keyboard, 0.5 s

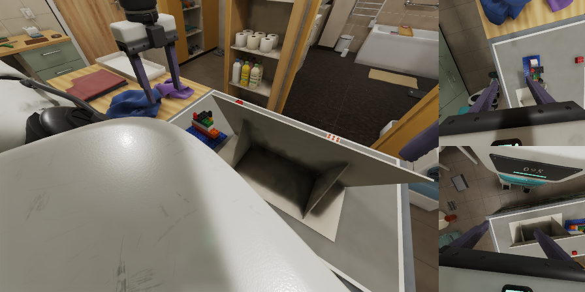R 209 99 32, 0 100 0, -58 0 82, 128. L -157 242 421, 1 100 0, 65 -1 76, 80. Base. Head 54 49. Camera 491, 0 75 66, 100 0 0

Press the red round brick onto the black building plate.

L> a8 r9 s7
